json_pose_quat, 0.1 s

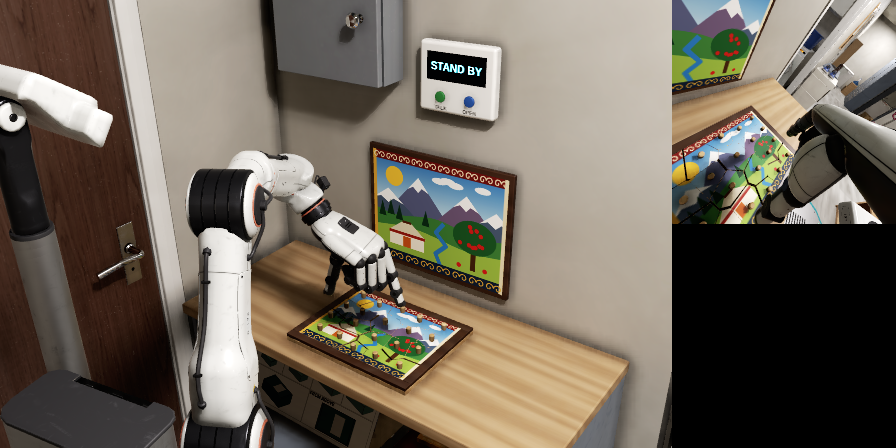R 579 25 138, 0 -5 -100, 5 -100 5, 98, tips 21 -16 175, 21 146 177, 9 61 105, -14 57 94, -30 55 84. Base. Camera -583 -567 952, 78 44 -45, 47 -88 -5
{"arm": {"position": [0.579, 0.025, 0.138], "rotation": [0.025, 0.999, 0.027, 0.000], "gripper": 0.098, "thumb": [0.021, -0.016, 0.175], "index": [0.021, 0.146, 0.177], "middle": [0.009, 0.061, 0.105], "ring": [-0.014, 0.057, 0.094], "little": [-0.030, 0.055, 0.084]}, "base": [0.000, 0.000, 0.000]}

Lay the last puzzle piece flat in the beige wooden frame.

{"done": true}
